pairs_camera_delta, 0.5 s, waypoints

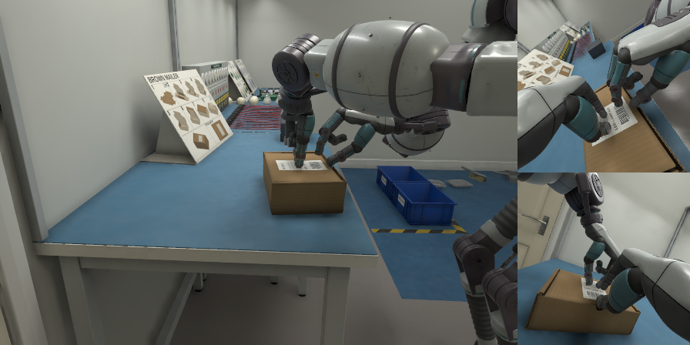R 165 -46 850, -64 74 19, -75 -66 2, 5, tips 22 39 154, 24 75 155, 9 55 93. L 94 -35 844, 1 95 33, 6 33 -94, 1, tips 22 -42 152, 24 -73 153, 9 -54 90. Base. Camera 332, 0 -95 -32

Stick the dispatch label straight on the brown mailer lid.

R: position x=+24 y=-8 z=+4 rotation rx=+0.0 ry=+0.0 rz=-0.1 grip=+4 thumb thumb_x=+0 thumb_y=-3 thumb_z=+0 index index_x=-1 index_y=+5 index_z=+0 middle middle_x=+0 middle_y=+0 middle_z=+0 | L: position x=-19 y=-4 z=-3 rotation rx=-0.2 ry=+0.0 rz=+0.0 grip=+7 thumb thumb_x=-1 thumb_y=+4 thumb_z=+2 index index_x=-1 index_y=-5 index_z=+2 middle middle_x=+0 middle_y=+0 middle_z=+3 | base forward=+0 left=+0 turn_left=+0.0
